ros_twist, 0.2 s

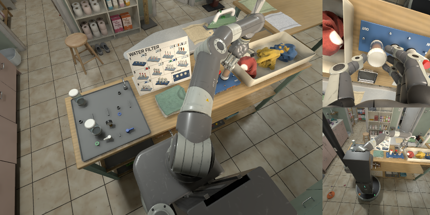R 478 -627 163, 0 0 -100, -16 99 0, 53, tips 0 -37 176, 30 31 178, 0 39 178, -30 31 177. Base. Head -26 60. Camera 0 127 895, 45 -22 -87, -44 -90 0

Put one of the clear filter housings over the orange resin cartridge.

twist: {linear: {x: -0.002, y: -0.002, z: -0.004}, angular: {x: 0.00, y: -0.01, z: -0.99}}
gripper: {position: 0.038}
thumb: {thumb_x: 0.000, thumb_y: -0.007, thumb_z: 0.001}
index: {index_x: 0.000, index_y: 0.000, index_z: 0.000}
middle: {middle_x: 0.000, middle_y: 0.000, middle_z: 0.000}
ring: {ring_x: 0.000, ring_y: 0.000, ring_z: 0.000}
cmd_vel: {linear: {x: 0.000, y: 0.000}, angular: {z: 0.00}}
head: {pan: 0.00, tilt: 0.00}
